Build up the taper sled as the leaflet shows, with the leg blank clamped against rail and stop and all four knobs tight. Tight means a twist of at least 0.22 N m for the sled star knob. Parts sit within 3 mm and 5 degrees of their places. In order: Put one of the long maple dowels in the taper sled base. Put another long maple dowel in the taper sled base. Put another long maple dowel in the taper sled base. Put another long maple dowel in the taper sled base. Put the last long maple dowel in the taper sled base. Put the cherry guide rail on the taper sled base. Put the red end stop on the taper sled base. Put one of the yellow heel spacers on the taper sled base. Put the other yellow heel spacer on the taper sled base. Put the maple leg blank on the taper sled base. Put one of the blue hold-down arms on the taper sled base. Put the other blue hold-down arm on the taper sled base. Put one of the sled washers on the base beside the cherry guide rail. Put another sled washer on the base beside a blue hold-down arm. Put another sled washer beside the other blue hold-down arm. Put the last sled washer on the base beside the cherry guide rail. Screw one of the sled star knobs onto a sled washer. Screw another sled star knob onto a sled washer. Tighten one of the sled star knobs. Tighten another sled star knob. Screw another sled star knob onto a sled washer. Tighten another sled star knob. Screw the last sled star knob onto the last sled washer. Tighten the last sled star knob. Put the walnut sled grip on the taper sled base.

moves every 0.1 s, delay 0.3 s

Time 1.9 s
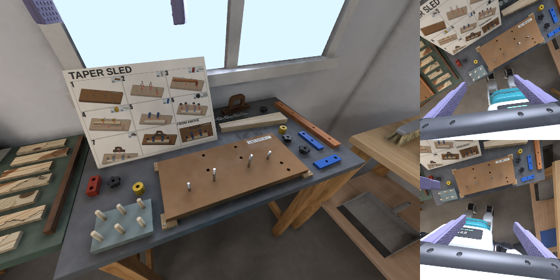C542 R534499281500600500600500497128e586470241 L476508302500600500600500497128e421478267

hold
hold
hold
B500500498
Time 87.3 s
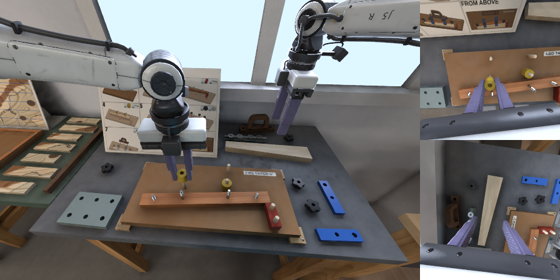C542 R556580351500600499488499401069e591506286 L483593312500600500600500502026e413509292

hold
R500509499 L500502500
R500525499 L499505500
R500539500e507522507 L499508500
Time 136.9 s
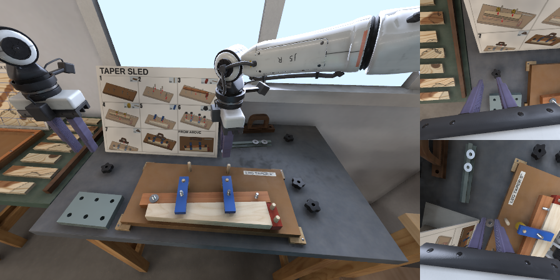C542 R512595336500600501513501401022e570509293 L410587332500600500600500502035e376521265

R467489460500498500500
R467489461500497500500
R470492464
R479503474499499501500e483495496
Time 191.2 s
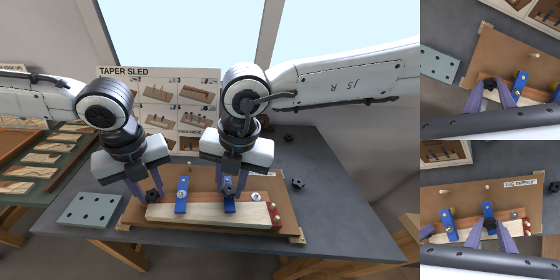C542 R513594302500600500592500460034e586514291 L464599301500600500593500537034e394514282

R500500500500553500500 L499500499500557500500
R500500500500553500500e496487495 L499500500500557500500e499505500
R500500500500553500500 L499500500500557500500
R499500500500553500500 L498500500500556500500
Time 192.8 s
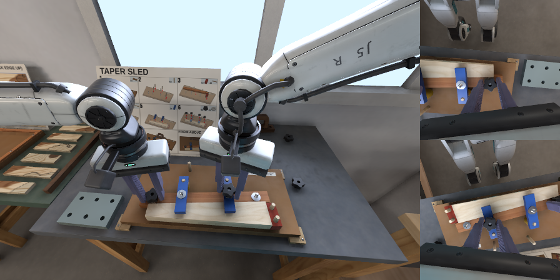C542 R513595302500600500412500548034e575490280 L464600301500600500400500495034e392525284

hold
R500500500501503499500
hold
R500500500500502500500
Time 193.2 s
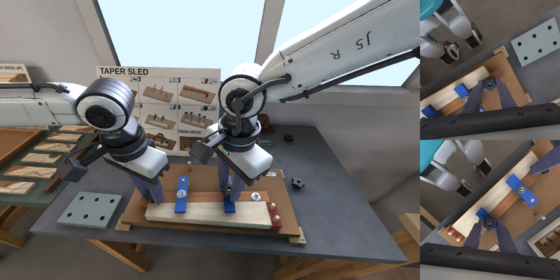C542 R513595302500600500442500582034e571486277 L464599301500600500410500543034e391526284

R500500500500502500515 L500500501500503500514
R500500500500502500510 L500500501500503500510
hold
hold
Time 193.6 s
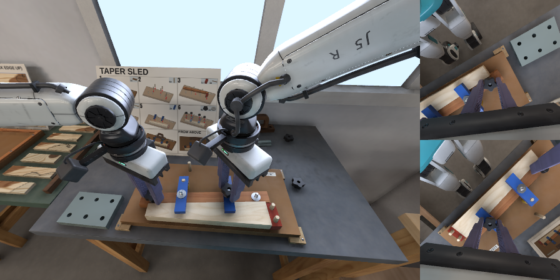C542 R513595302500600500443500582034e570485277 L464599301500600500410500543034e391526284

hold
R500500500500500500500
R501491501 L499491500500497500500
R503475503500499500500 L497474500500492500500
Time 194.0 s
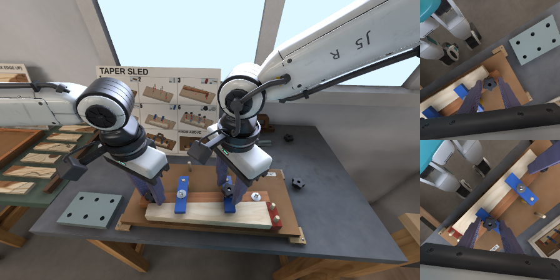C542 R513595302500600500444500583044e570485277 L464599301500600500411500545044e392526284

R511472511501494500508 L493469500501481500500
R525485523503487500500 L487478500500465500500e490488487
R535499533504483500500 L483489501499455500500e487492485
R537505536503482500500e534520506 L482494502500453500500e488496486
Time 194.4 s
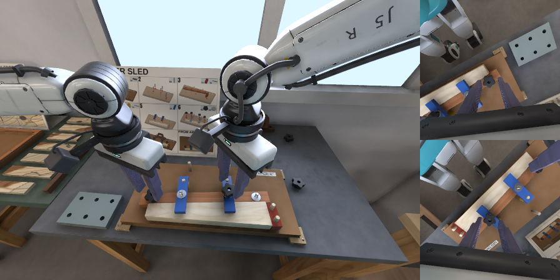C542 R514588304500600501443500582044e572484275 L463592302500600500407500537044e391524283

R537507535504482500500e536526508 L482496501500453500500e488498486
R538507535505482499500e537530507 L482496501500453500500e489498486
R538507535505482498500e531528504 L482497501500453501500e489499488
R538507536504483498500e523521501 L482497501499452501500e490499487
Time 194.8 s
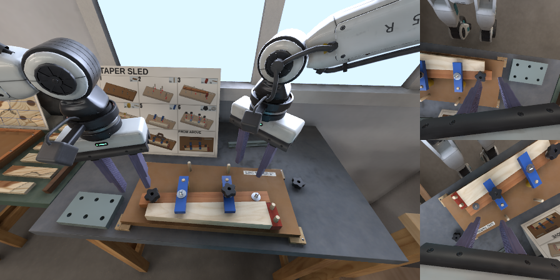C542 R529587318499600505424496565052e586489275 L456587302500600500404501471044e386520277

R537507536504483498500e522522501 L482497502499452500500e490500486
R537507535505482498500e522525501 L482496502500453500500e490500486
R537507535505482498500 L482496501500453500500e491501486
R537506535505482498500 L482496501500452500500e492502487
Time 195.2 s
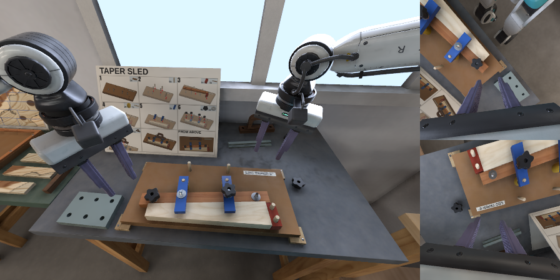C542 R546590333498599511409494542052e600500277 L448585302500600500448500414044e381520270

R537506535505482497500 L482497501500452501500e492502488
R537506535505482497500 L482497501500453501500e493503489
R536507535505483497500 L484502501499457500500e493504489
R535507534505484497500 L486510501499464500500e494505491
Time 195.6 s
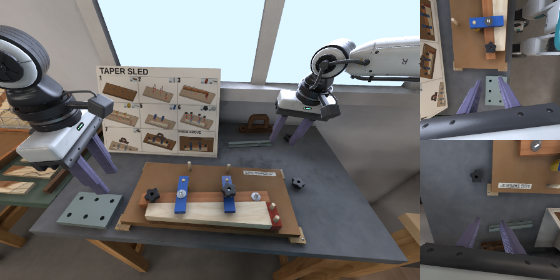C542 R563593349497599517401494515052e607510278 L440584303500600501519500402044e376521264

R528510529504487497500 L491512501500476500500e496505494
R516515520503492498500 L496507500500489500500
R506514511502496499500
R502507504
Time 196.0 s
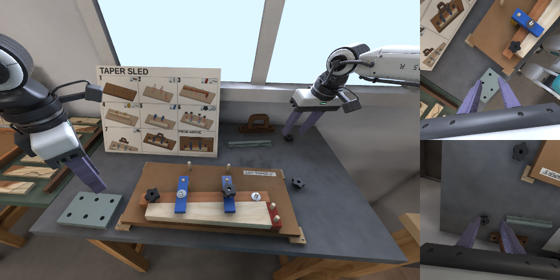C542 R578596364496597522401498489052e609517280 L433586303500600500571500430044e373522259

hold
hold
hold
R498507502500499500500
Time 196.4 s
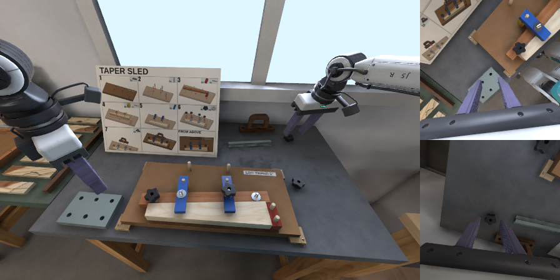C542 R581601368496597523401500484052e608522282 L433587303500600500575500434044e372523258

R497515505500497500500
R498516505
R499513503
R500512502
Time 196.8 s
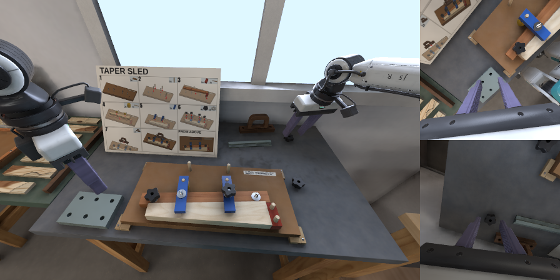C542 R581603368496597524402500482052e608522282 L433587303500600500575500434044e373523258

R500511503
R500507503
hold
hold
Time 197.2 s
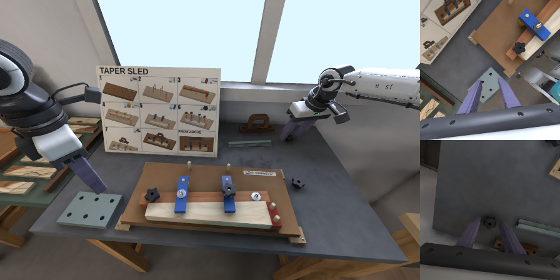C542 R581609370495597523402500481052e606526284 L433587303500600500575500434044e373523258

R499499499500500499460
R500500499500500499460
R500500500500500500460
hold
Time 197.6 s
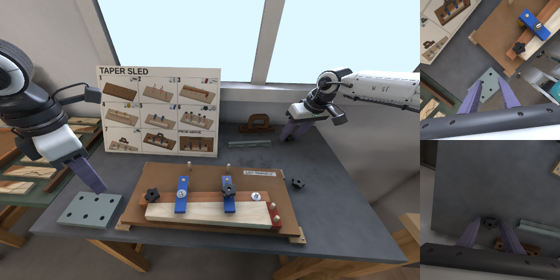C542 R580610370495597524402500481052e606527285 L433587303500600500575500434044e373523258

R500500500500500500460
hold
R500498500
R500488498
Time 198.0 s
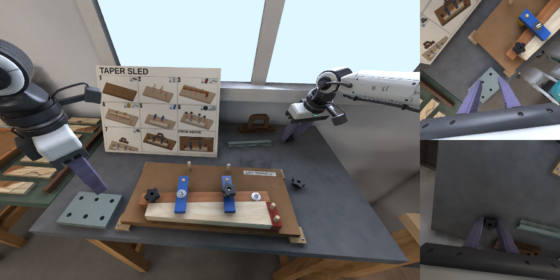C542 R580610370496597524402500481034e606526285 L433587303500600500575500434044e373523258

R500480497
R501484498
hold
hold
hold
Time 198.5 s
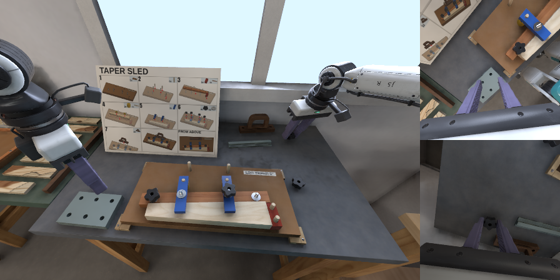C542 R580605370496597524402501481034e606524284 L433587303500600500575500434044e373523258

R484497489
R468493479
R461491473
R458491470e498482495
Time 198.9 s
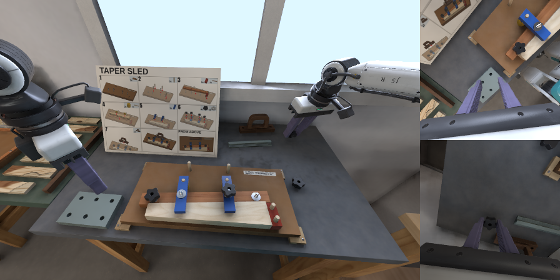C542 R581604369496597524402500481034e607524283 L433587303500600500575500434044e373523258

R456491470e494481497
R456490470e491483500
R456491470e489485501 L500500500
R456491470e486484502
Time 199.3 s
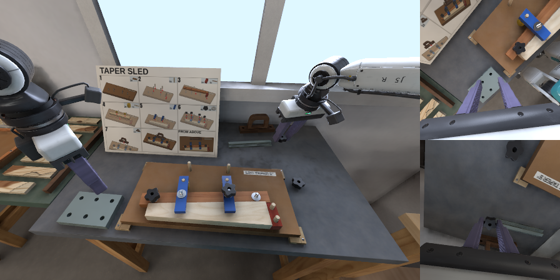C542 R564601358496597524402501481034e607517281 L433587303500600500575500434044e373523258

R456491470
R456490470
R456491470
R456491470
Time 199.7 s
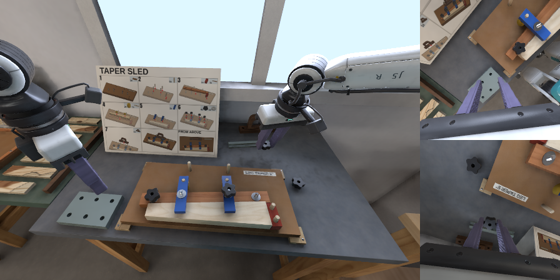C542 R545597345496597524402501481034e602510281 L433587303500600500575500434044e373523258

R457491470
R456491470
R456491470e467485503
R456490470
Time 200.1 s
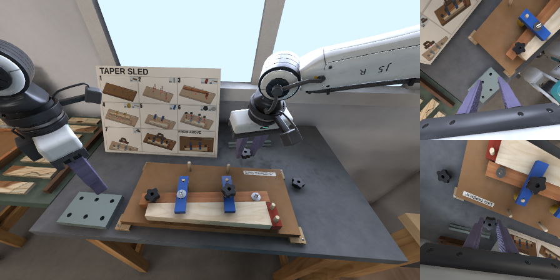C542 R525592331496597524402501481034e592503284 L433587303500600500575500434044e373523258

R456491469
R456491470
R457491471
R460493472
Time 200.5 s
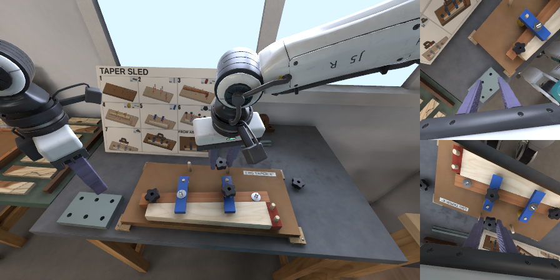C542 R506588318496597524402501481034e577497285 L433587303500600500575500434044e373523258

R471504480500499501500
R484514489
R494512496
hold
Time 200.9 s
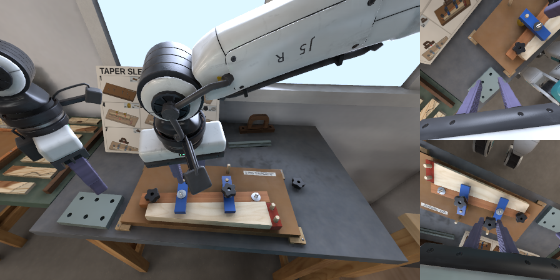C542 R487585305497597524402501481034e560493284 L433587303500600500575500434044e373523258

hold
hold
R501504502
R501508502
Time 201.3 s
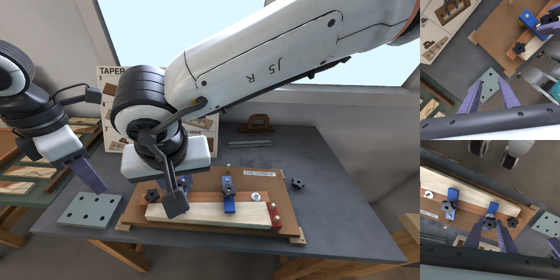C542 R483589302496597524402500481034e555495285 L433587303500600500575500434044e373523258

R500511501
R500511500
hold
R500502501
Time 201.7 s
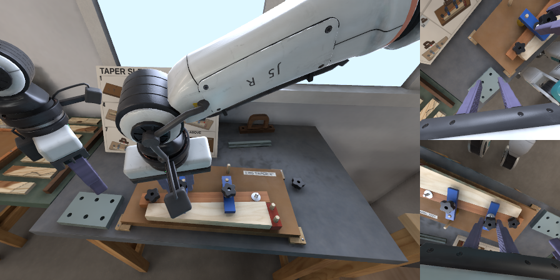C542 R483591302495597524402500481034e555495285 L433587303500600500575500434044e373523258

hold
hold
R501502501500500500515
R501502501500500500510
hold
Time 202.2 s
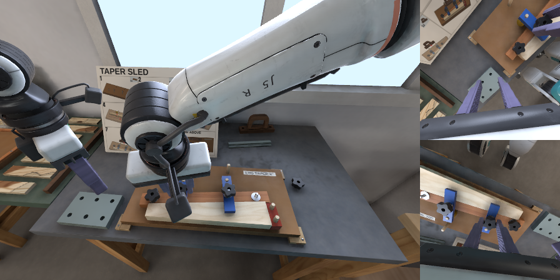C542 R483593302495597524402500480034e555496286 L433587303500600500575500434044e373523259

hold
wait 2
R500497499 L502499500500498500505
R501483496 L513498500500489500500
R506470494500499500508e512485489 L526497499500478500500
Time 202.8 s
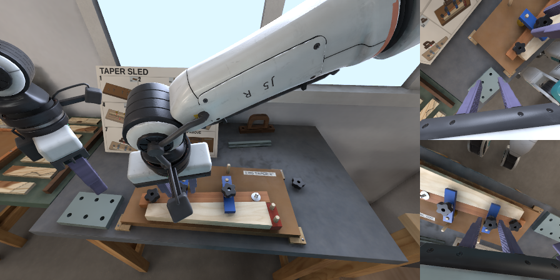C542 R483594303496597524402500480044e555497286 L433587303500600500575500434044e373523258

R523475498499493498500 L538496498500467500497
R539488504497487496500 L545495499500461500500
R548498509496485496500 L548495499500458500500e531475529
R550503510496484496500 L548495499500457499500e536474527
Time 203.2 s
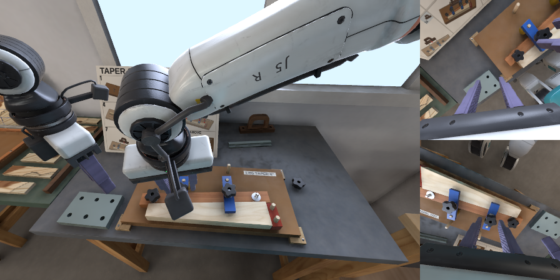C542 R485587301495597524402500480044e558493284 L439586303500600500585500447049e376520263

R549505509497484496500 L547495498500457499500e538475524
R549505510497484496500 L547495498500458499500e540477521
R550505510496483496500 L545495499500460499500e540480517
R549505510496483496500 L541497499500463499500e537483513
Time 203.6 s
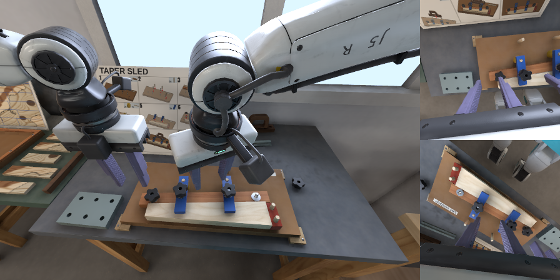C542 R504584304496598518409504459052e578495283 L459584302499600500600501507046e390510276

R549504510496484496500 L529506499500473499500
R549504511496484496500 L516513499500485499500
R549505511497483497500 L507510500500494499500
R549505510497483498500
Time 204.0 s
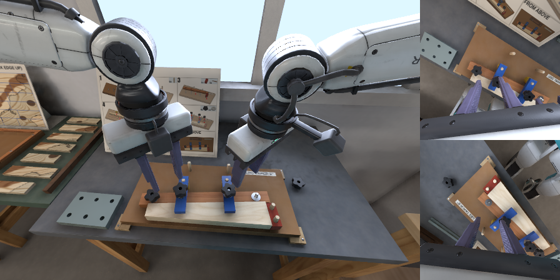C542 R526586309497599512423505437052e598502280 L479582302499600500578501563046e408500284

R549505510496483498500e525513482 L500500500
R548507510496484497500
R542516509497486498500
R534525507498488499500
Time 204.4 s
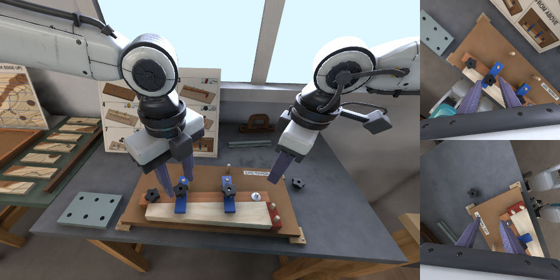C542 R548588313498600506441504419052e614511272 L483586302500600500568500573046e412500286

R521530505499492499500
R510529503
R503518501500499499500
R501506500
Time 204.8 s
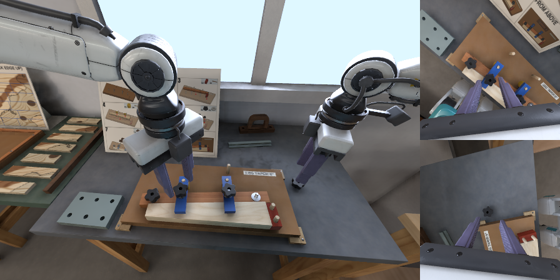C542 R566595317499600501461500408052e622518266 L483586302500600500568500573046e412500286

hold
hold
R499507500 L500507501500499500500
R499514500 L500514501
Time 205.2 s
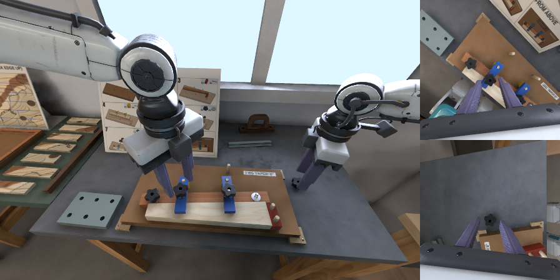C542 R569604318500600500464500407052e622522267 L483586302500600500568500573046e412500286

R499516500 L499516500
R499514500500499500500e498502503 L499514500
R500508500 L500508500
R500502500 L500503500
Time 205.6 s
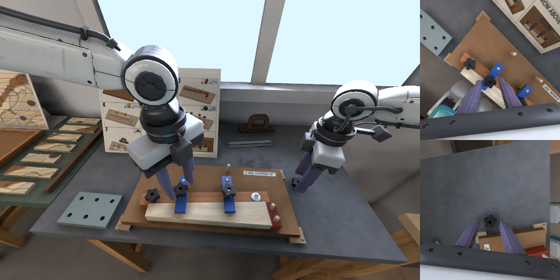C542 R569607318500600500463500407052e622523268 L483590302500600500568500573046e412501287

hold
R500500500500500500460 L500500500500500500484
R500500500500500500460 L500500500
R500500500500500500460
hold
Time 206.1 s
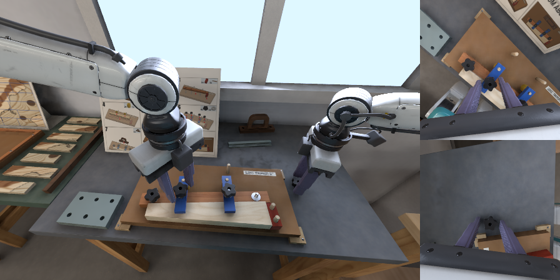C542 R569610318500600500464500407052e622523268 L483593302500600500568500573046e413503288

L500500500500500500493
R500500500500500500465
R500498500
R500488500
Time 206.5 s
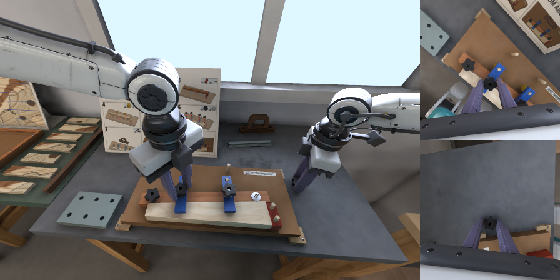C542 R569610318500600500464500407034e622523268 L483593302500600500568500574034e413503288

R500479500
R500485500
hold
R500500500
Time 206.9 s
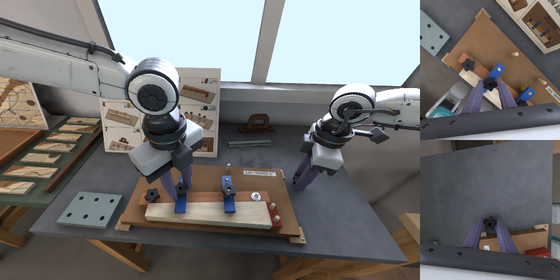C542 R568606318500600500464500407034e622522268 L483593302500600500568500574034e413503288

hold
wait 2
R490495496500486500500
R479490491500470500500
R472487489500461500500e489491510
